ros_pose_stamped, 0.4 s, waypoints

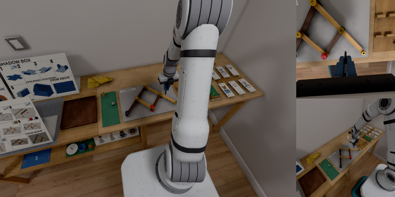R 506 -114 172, 0 0 -100, 1 -100 0, 6. Base. Head -14 53. Camera -4 132 803, 58 -14 -80, -24 -97 0
pose: {position: {x: 0.5059, y: -0.1144, z: 0.1721}, orientation: {x: -1.000, y: -0.007, z: -0.001, w: 0.002}}
gripper: {position: 0.0060}
base: {forward: 0.0000, left: 0.0000, turn_left: 0.000}
head: {pan: -0.243, tilt: 0.925}

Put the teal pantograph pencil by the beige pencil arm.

pose: {position: {x: 0.4747, y: -0.1882, z: 0.1611}, orientation: {x: -1.000, y: -0.006, z: 0.000, w: -0.001}}
gripper: {position: 0.0049}
